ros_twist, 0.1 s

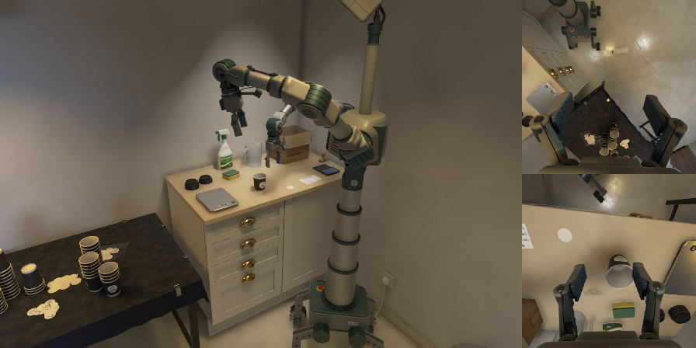R 404 -235 186, 0 0 -100, 66 75 0, 67. L 461 352 559, -24 0 -97, 0 100 0, 96. Base. Camera 224 1563 959, 12 -90 -42, -99 -14 0

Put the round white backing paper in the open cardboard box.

right_twist: {linear: {x: -0.091, y: -0.091, z: -0.180}, angular: {x: 0.01, y: -0.04, z: -0.41}}
right_gripper: {position: 0.064}
left_twist: {linear: {x: 0.000, y: -0.004, z: 0.001}, angular: {x: 0.00, y: 0.00, z: 0.00}}
left_gripper: {position: 0.096}
cmd_vel: {linear: {x: 0.000, y: 0.000}, angular: {z: 0.00}}
